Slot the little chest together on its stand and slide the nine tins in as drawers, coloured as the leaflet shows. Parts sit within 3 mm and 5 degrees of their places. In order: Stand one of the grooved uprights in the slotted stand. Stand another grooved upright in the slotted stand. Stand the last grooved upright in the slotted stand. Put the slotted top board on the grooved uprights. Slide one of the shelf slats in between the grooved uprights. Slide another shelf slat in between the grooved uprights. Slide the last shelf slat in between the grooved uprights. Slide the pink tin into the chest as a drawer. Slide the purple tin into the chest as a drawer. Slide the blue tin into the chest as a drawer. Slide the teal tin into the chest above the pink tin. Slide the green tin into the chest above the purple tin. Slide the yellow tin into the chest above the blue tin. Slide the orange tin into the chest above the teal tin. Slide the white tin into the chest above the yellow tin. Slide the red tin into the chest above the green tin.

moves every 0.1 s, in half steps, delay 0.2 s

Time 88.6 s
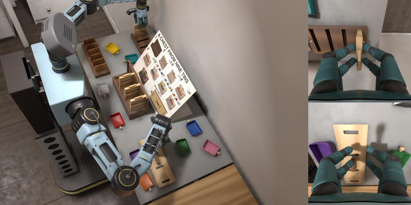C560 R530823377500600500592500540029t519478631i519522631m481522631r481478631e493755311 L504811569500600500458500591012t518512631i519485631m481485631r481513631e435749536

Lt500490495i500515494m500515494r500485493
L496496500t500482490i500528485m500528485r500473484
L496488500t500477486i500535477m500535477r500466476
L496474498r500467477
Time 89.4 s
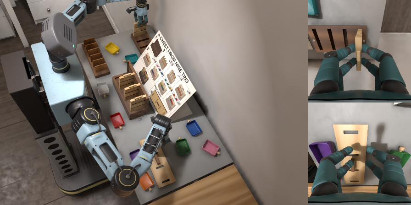C560 R530823377500600500592500540029t519478631i519522631m481522631r481478631e493755311 L504807569500600500458500591005t518509630i519487630m481488630r481509630e435748536

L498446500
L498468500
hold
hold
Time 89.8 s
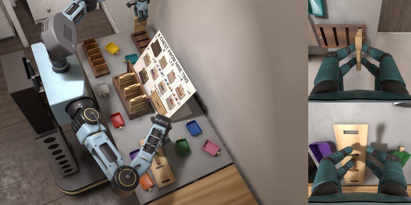C560 R530823377500600500592500540029t519478631i519522631m481522631r481478631e493755311 L504797569500600500458500591005t518509630i519487630m481488630r481509630e435744536

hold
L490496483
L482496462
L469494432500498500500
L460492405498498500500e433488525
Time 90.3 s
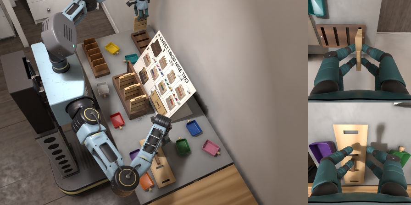C560 R530823378500600500592500540029t519478631i519522631m481522631r481478631e493755311 L504796569500600500458500591005t518509630i519487630m481488630r481509630e434743536

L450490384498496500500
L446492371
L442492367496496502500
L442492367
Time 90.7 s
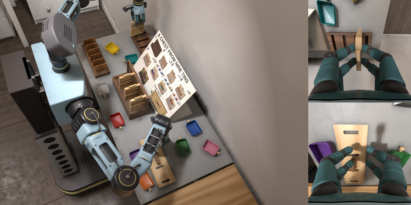C560 R530823377500600500592500540029t519478631i519522631m481522631r481478631e493755311 L499795555500600501457499590005t518509630i519487630m481488630r481509630e423742540

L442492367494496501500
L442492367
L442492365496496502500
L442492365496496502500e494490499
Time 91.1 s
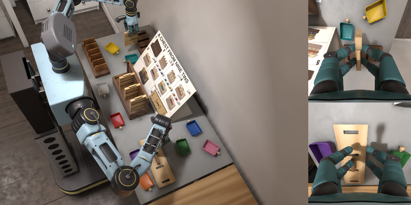C560 R530823377500600500592500540029t519478631i519522631m481522631r481478631e493755312 L490794532500600500455500589005t518509630i519487630m481488630r481509630e414742542

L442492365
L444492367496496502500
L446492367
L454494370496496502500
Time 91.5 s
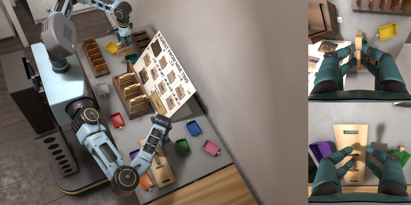C560 R530823377500600500592500540029t519478631i519522631m481522631r481478631e493755312 L481792509501600499453501588005t518509630i519487630m481488630r481509630e411741542

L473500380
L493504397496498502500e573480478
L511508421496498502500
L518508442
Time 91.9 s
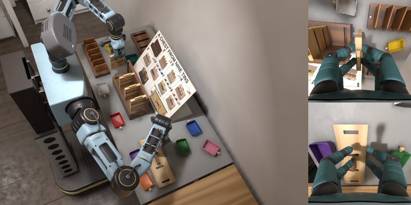C560 R530823377500600500592500540029t519478631i519522631m481522631r481478631e493755312 L474791487501600498451502587005t518509630i519487630m481488630r481509630e418738541

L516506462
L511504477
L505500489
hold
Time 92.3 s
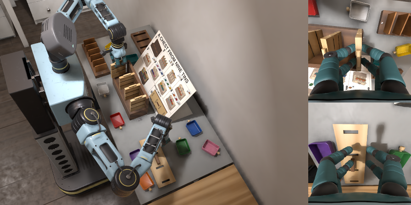C560 R530823377500600500592500540029t519478631i519522631m481522631r481478631e493755312 L477793476500600497450502587005t518509630i519487630m481488630r481509630e429736537

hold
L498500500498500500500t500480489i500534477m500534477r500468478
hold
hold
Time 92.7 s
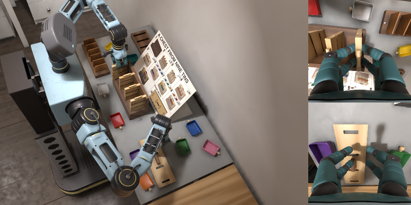C560 R530823377500600500592500540029t519478631i519522631m481522631r481478631e493755312 L478793474500600497450503587005t518509630i519487630m481488630r481509630e431736536

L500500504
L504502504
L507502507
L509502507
